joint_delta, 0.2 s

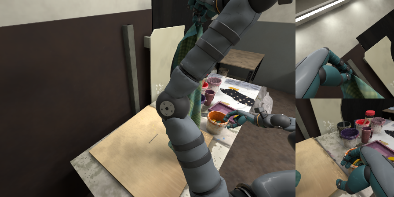R joints 73 63 -78 117 -127 41 -92, 499 -103 220, 14 63 -76, 99 -14 6, 35, tips 15 22 124, 23 72 125, 6 72 125, -10 40 66, -21 39 59. L joints 138 24 -57 71 47 -101 36, 455 167 737, 69 13 -71, -70 -12 -71, 0, tips 16 -40 125, 25 -48 125, 8 -50 126, -10 -43 56, -22 -42 51. Torso joints 649. Camera -48 347 803, 81 -2 -58, -5 -100 -3

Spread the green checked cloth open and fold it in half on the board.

R500500500500499500500500t500500500m500500500r500500500l500500500 Lt501478491i497508497m497509495r500500500l501500500
